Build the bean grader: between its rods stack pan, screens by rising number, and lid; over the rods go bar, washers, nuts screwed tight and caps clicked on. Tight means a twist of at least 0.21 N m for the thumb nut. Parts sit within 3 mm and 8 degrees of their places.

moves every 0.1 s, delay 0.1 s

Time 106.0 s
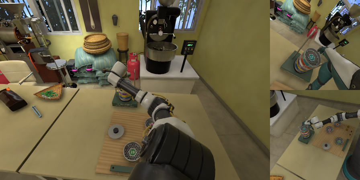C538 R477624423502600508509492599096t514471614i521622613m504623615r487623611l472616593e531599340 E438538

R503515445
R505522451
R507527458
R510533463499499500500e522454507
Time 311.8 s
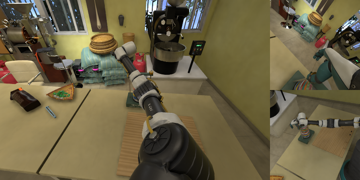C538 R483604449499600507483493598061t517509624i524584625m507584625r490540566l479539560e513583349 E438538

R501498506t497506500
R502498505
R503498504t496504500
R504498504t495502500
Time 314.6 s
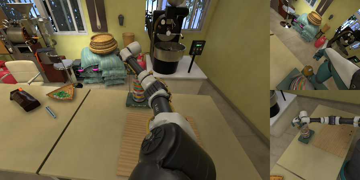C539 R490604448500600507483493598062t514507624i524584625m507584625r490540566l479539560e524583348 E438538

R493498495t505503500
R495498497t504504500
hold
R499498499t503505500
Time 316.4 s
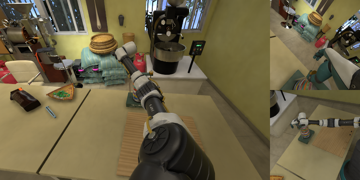C538 R483604448499600506483493598061t517508625i524584625m507584625r490540566l479539560e515583349 E438538

R499498506t498508499
R500498506t497507499
R502498505t496502499
R503497504t496499500
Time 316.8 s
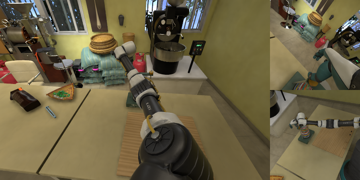C539 R483605451499600507483493598054t518515624i524584625m507584625r490540566l479539560e509580349 E438538

R504498503t496497500
R505498503t496496500
R506499502t496495500
R507498501t496494500
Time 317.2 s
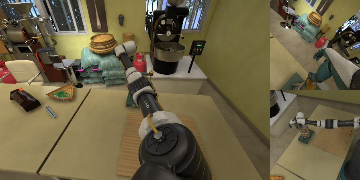C539 R484605454499600507483493598054t516516624i524584625m507584625r490540566l479539560e506577350 E438538

R508498500t496493500
R509498499t496493500
R510498498t496492500
R511498497t494492500
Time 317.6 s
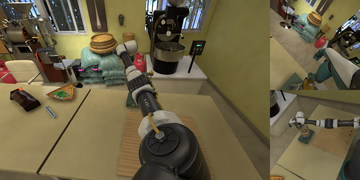C539 R485604455499600507484493598056t517514624i524584625m507584625r490540566l479539560e505575350 E438538

R511498496t493491500
R511499494t492490500
R511499493t491488499
R511499492t490486499
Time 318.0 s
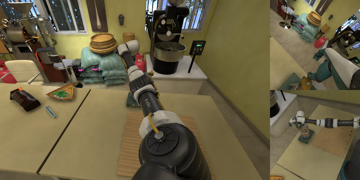C539 R488604455499600507484493598054t519515625i524584625m507584625r490540566l479539560e508576350 E438538

R510500490t489484499
R509500489t489482499
R505499489t498487499
R502498490t504503500
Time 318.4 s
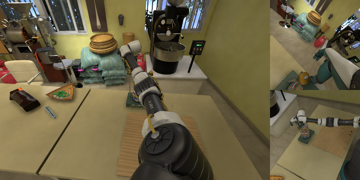C539 R491605453500600507484493598066t508503624i524584625m507584625r490540566l479539560e514579350 E438538

R500498491t507508501
R500498491t506509501
R500498491t504506500
R499498491t504504500
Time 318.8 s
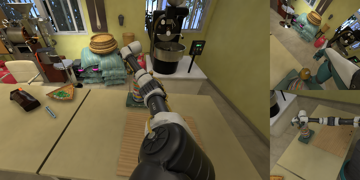C539 R491604451500600507483493598063t511506624i524584625m507584625r490540566l479539560e520581349 E438538

R497498491t505503500
R495498491
R494498492t505501500
R493498493t506501500
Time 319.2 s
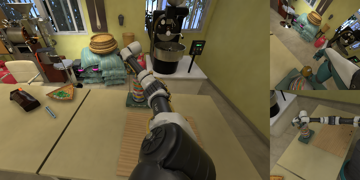C539 R491604448500600507483493598060t513510624i524584625m507584625r490540566l479539560e523582349 E438538

R492499494
R491499495t507501501
R490498496t508502501
R491498498
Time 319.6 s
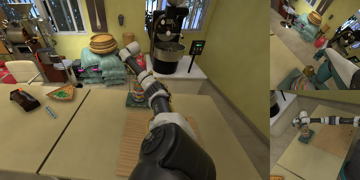C539 R488604446499600507483493598062t514507624i524584625m507584625r490540566l479539560e523583348 E438538

R493499500t503504500
R493499500t502505500
R494498501t499504500
R495498502
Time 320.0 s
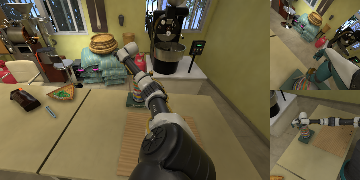C538 R485604447499600507483493598060t520509625i524584625m507584625r490540566l479539560e520584348 E438538

R496498503t497503500
R496498503t497503500
R496498504t496504500
R498499505t496505499
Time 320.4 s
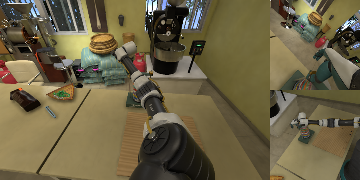C538 R483604448499600507483493598062t519508625i524584625m507584625r490540566l479539560e514583349 E438538

R500499506t496504499
R501498505t496502499
R502497505t495502500
R503497504
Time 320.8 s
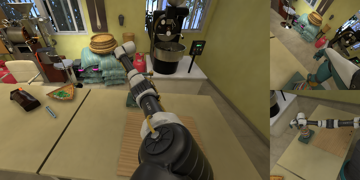C539 R483605451499600507483493598059t517510624i524584625m507584625r490540566l479539560e509581349 E438538

R505498504t494503500
R506498504t494505500
R508498503t493503500
R510498503
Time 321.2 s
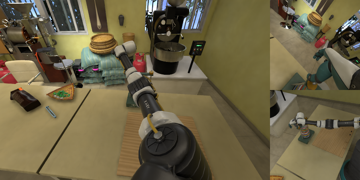C538 R483604454499600507484493598060t519509624i524584625m507584625r490540566l479539560e506577350 E438538

R512498503t490505499
R513498502t488507499
R514498501t485508499
R515498500t483509499
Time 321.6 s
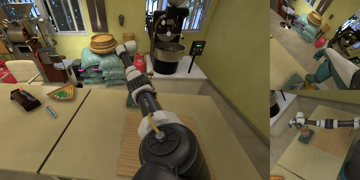C538 R485605455499600506484494599064t524506624i524584625m507584625r490540566l479539560e506575351 E438538

R515499498t484504498
R509498495t491498499
R506496493t504495501
R504497492t508494501
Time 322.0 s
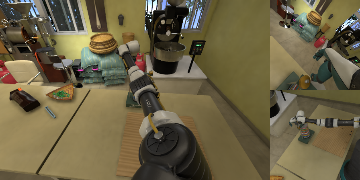C539 R489605455499600507484493598054t506515623i524584625m507584625r490540566l479539560e508576350 E438538

R505498492t509495501
R505499492
R504499491t505496500
R503498490t505496500
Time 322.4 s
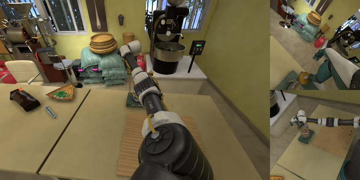C539 R491604454500600507483493598057t512512624i524584625m507584625r490540566l479539560e514579350 E438538

R502497490t505495500
R500498489
R499498489t505495501
R497498490t505495501
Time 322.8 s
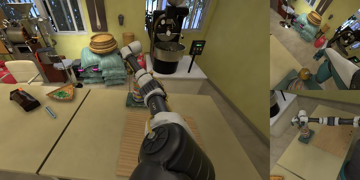C539 R491604451500600507483493598058t513512624i524584625m507584625r490540566l479539560e520581349 E438538

R496498491
R495498491t505497500
R495498492t505499500
R494498494t505500500
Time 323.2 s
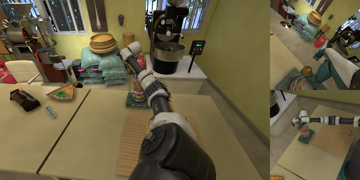C539 R490604448500600507483493598063t514506625i524584625m507584625r490540566l479539560e524582349 E438538

R494498495t503503500
R494498496t501503500
R496498497t500504500
Rt499504500
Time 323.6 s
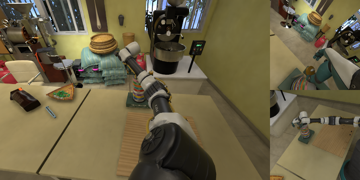C539 R489604447499600507483493598064t518505625i524584625m507584625r490540566l479539560e524583348 E438538

Rt500505500
Rt500505500
Rt499506500
R500499497499500500500t499506500
R501500493498500499500t499507500
R502500489496500499500
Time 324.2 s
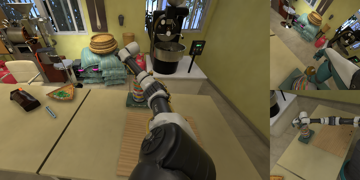C538 R488604446499600506483494598062t516507624i524584625m507584625r490540566l479539560e523583348 E438538

R503500486495500499500
R502499487496500500500t499499500
Rt499497500
R501498496499500500500
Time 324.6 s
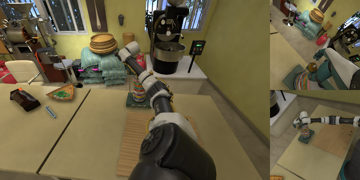C539 R488605442500600501483499599056t516513624i524584625m507584625r490540566l479539560e527583348 E438538

hold
Rt500499500
Rt500505500i500495500m500495500
R501498498500498500500t500501500i500499500m500498500
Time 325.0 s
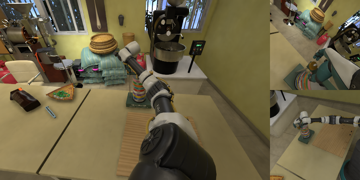C539 R489605441500600500483500599059t515510624i524584625m507584625r490540566l479539560e527583348 E438538

R501498498500493500500t500508500i500496500m500497500r500500499l500500499
R501498498500480500500t500504500i500495500m500495500r499500500l501500500
R500498498500467500500t500504500r500500501
R501497498501462500500t500504500i500495500m500495500r500500501l500500501
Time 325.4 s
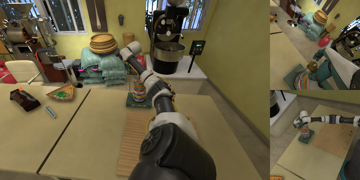C539 R489606441501600499471501596049t515516625i524580625m507580625r490540565l479539559e529581348 E438538

R501497498501465501500i500495500m500495500
R501497498500469500500t500501500i500499500m500499500
R499498497500474500500t500507499i500496500m500496499r500500499l500500499
R497498497500483500500t500502500i500499500m500499500l501500500
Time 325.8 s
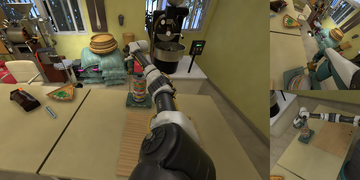C539 R489605442501600500434500575040t515519625i524574625m507574625r490540566l478539560e527576350 E438538

Rt501509498i500495499m499495499r500500498l501500498
Rt500498500i500501500m500500501r500500501l501500500
R502498496i500501500r500500501
Rl500500501
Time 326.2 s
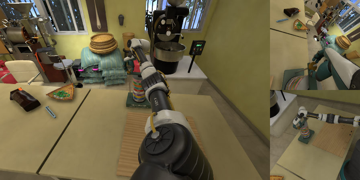C539 R489605442501600500420501560032t515524624i524571625m506571625r490540565l479539559e521573351 E438538

Rm500501500
hold
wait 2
R500498495
hold
